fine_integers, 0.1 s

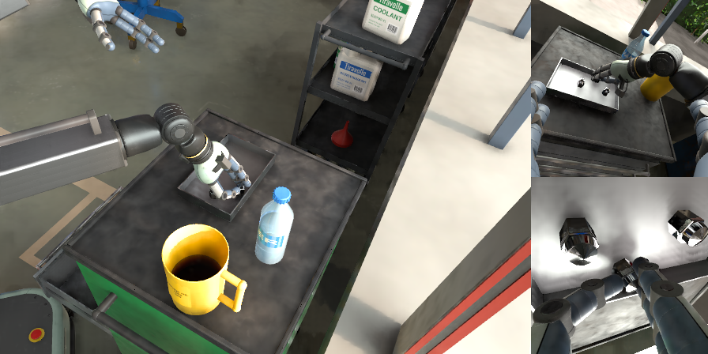R 835 -42 992, 52 -4 -85, 56 76 31, 10, tips 0 -5 143, 12 21 158, -12 22 157. L 663 201 1225, 51 -77 -37, -64 -63 43, 126, tips 0 75 145, 12 -74 147, -12 -74 147. Camera 654 -607 1720, 27 60 -75, 95 -29 10
83515,-4177,99199,9059,24459,2071,969,0,-510,14343,1151,2091,15754,-1152,2247,15737,66270,20102,122549,20486,-5264,10687,12610,0,7516,14544,1152,-7410,14652,-1151,-7410,14652

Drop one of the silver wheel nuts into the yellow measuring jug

83485,-4212,101397,9058,24456,2075,0,0,638,13745,1451,1031,15596,-1452,973,15531,66285,20119,122555,20491,-5272,10693,12610,0,7515,14544,1151,-7410,14652,-1151,-7410,14652
